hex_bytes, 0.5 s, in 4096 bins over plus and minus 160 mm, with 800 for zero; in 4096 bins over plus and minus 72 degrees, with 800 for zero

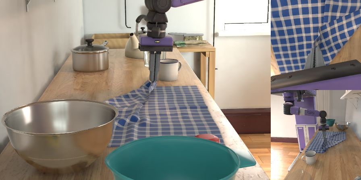R 57 344 1535, -7 100 3, -99 -6 -15, 3. Camera 424, 0 25 97, 100 2 0

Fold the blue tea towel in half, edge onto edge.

6789AC67F71D7919F3F37
